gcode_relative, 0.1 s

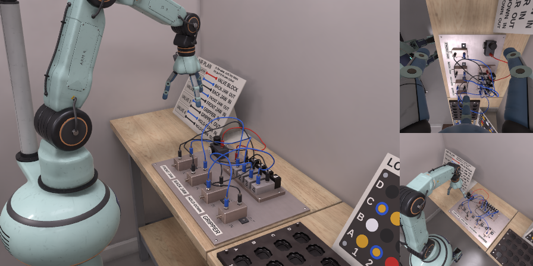R 453 68 264, 0 0 -100, 77 -63 0, 142, tips 0 -81 147, 71 41 147, -71 41 147. Camera -279 -1015 755, 53 73 -44, 81 -59 -2

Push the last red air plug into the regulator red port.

G91 G1 X-0.5 Y0.0 Z0.5
